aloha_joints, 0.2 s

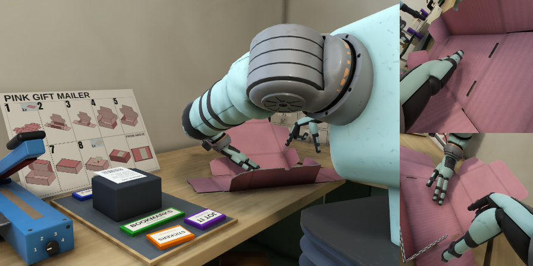R joints 93 70 -92 119 68 -44 71, 509 -126 903, 1 12 -99, 86 50 7, 60, tips 13 -11 103, 12 88 104, 5 37 63. L joints 76 22 -55 39 131 -95 -62, 580 53 791, 2 -1 -100, 40 92 0, 25, tips 47 -87 63, 23 -121 81, 4 -129 85. Torso joints 203. Base. Camera -318 511 1118, 92 -34 -17, -34 -94 1
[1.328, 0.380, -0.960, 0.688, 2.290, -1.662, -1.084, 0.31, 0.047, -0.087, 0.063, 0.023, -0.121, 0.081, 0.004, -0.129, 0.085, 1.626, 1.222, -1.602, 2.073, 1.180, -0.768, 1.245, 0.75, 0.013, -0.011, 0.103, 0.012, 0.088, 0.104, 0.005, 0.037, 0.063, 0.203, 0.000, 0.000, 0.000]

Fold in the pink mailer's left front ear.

[1.333, 0.370, -0.982, 0.682, 2.259, -1.653, -1.076, 0.13, 0.047, -0.087, 0.063, 0.022, -0.120, 0.082, 0.005, -0.113, 0.100, 1.571, 1.223, -1.549, 2.162, 1.044, -0.902, 1.552, 0.75, 0.013, -0.010, 0.103, 0.012, 0.089, 0.104, 0.005, 0.037, 0.063, 0.203, 0.000, 0.000, 0.000]
